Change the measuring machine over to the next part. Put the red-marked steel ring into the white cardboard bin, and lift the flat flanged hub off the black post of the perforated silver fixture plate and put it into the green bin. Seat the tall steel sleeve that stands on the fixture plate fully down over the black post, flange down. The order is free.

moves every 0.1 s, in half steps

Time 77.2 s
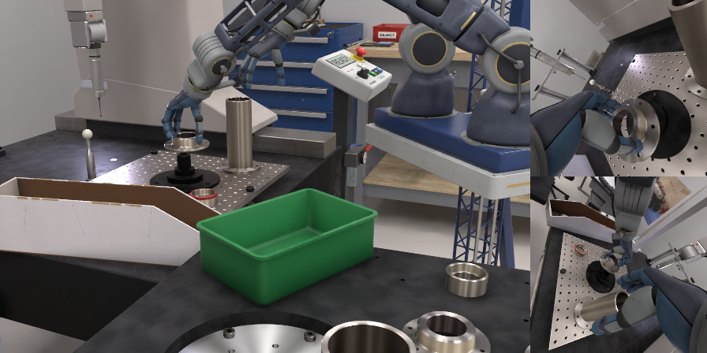C519 R503560593500600500407500464072t513498605i518582606m503584605r490584602e576451590 L460585568500600500578500437059t513496605i518425605m503424605r489430602e545492541

Ri500501500m500499500 L546482397500490500500e522448433
L546484397500490500500e525454430
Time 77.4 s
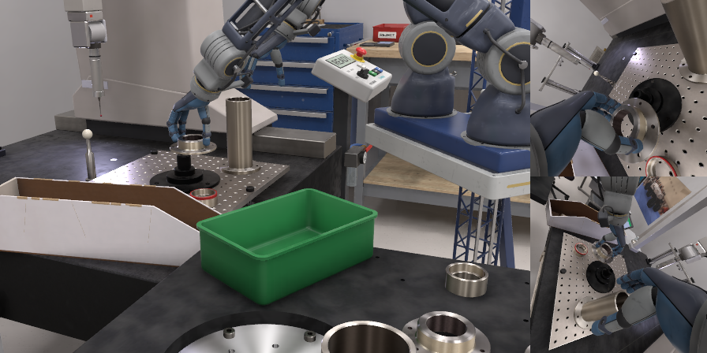C519 R503560593500600500407500464072t513497605i518582605m503583605r490583602e576451590 L465584557500600500580500440059t513496605i518425605m503424605r489430602e547486534

L548484398500490500500e527460432
L548484398500488500500e528462434
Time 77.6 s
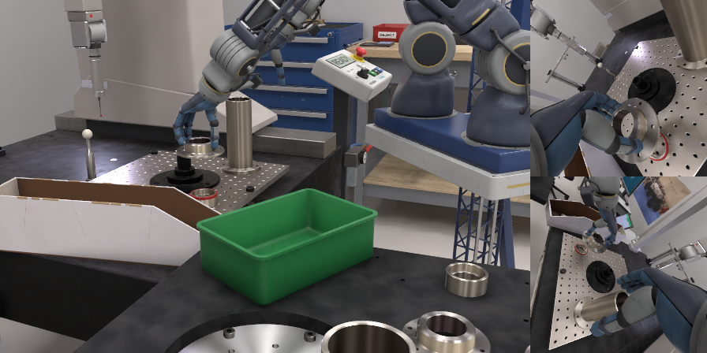C519 R503560593500600500407500464073t513496605i518583605m503583605r490583602e577451590 L471582543500600500583500444059t513496605i518425605m503424605r489430602e550482526

L546484399500488500500e530466437
R501502496 L548484400500490500500e531472441
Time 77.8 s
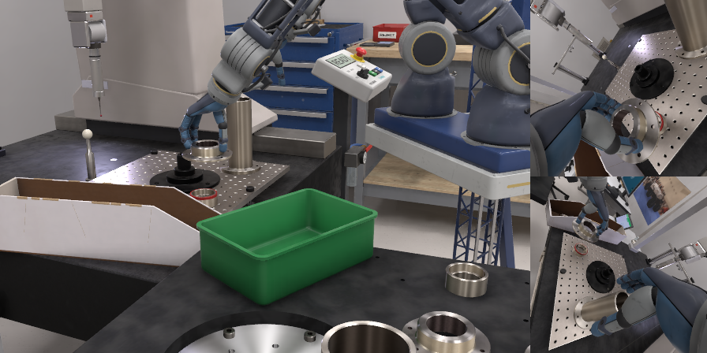C519 R503560592500600500407500464073t513496605i518583605m503583605r490583602e576451590 L476581532499600500586501448059t513496605i518425605m503424605r489430602e554478518

R493510486500502500500 L548484400500490500500e532474447
R484518470500504500500 L548484400500488500500e533476452
